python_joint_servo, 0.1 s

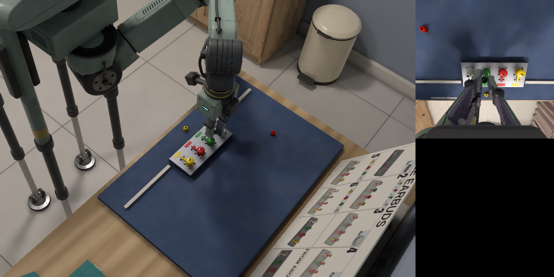R joints -73 116 62 115 -125 -102 -51, 584 38 84, 0 1 -100, -2 -100 -1, 10. Torso joints 605. Base. Camera 932 -541 1006, -30 49 -82, 78 62 8
arm.servo_j([-1.274, 2.016, 1.083, 2.009, -2.190, -1.778, -0.891])
arm.gripper.move(0.010)
torso.move(0.605)
base.move(0.000, 0.000, 0.000)

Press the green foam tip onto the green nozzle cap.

arm.servo_j([-1.263, 2.012, 1.093, 2.017, -2.183, -1.765, -0.901])
arm.gripper.move(0.007)
